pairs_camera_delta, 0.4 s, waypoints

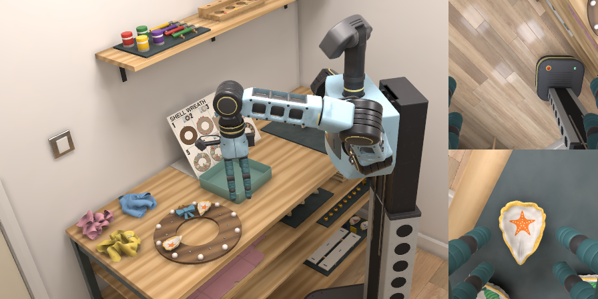R 593 -137 2324, 10 84 53, -97 -3 23, 54, tips 19 -35 131, 19 36 131, -19 36 131, -19 -36 131. L 33 72 1242, 10 84 53, -8 -52 85, 112, tips 19 66 131, 19 -66 131, -19 -66 131, -19 66 131. Base. Camera 1242, -10 -84 -53

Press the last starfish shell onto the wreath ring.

R: position x=+6 y=+38 z=+24 rotation rx=-0.8 ry=-0.4 rz=-0.2 grip=+7 thumb thumb_x=+0 thumb_y=-4 thumb_z=+0 index index_x=+0 index_y=+3 index_z=+1 middle middle_x=+0 middle_y=+3 middle_z=+0 ring ring_x=+0 ring_y=-3 ring_z=+0 | L: position x=+0 y=+0 z=+0 | base forward=+0 left=+0 turn_left=+0.0
